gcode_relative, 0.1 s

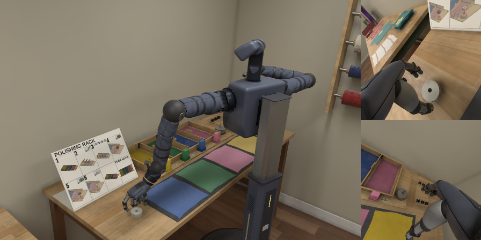R 420 -320 358, 0 0 -100, 100 0 0, 96, tips 15 -12 123, 21 106 124, 4 106 125, -13 107 122, -28 104 102. L 84 661 50, 0 0 -100, -16 -99 0, 75, tips 15 -2 124, 24 -92 125, 6 -92 125, -10 -41 66, -21 -39 60. Base. Camera -1055 1229 1009, 76 -54 -38, -57 -82 4

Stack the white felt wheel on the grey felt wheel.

T2 G91 G1 X-0.1 Y-0.8 Z-2.4 A0.0 B0.0 C0.0 S73.7
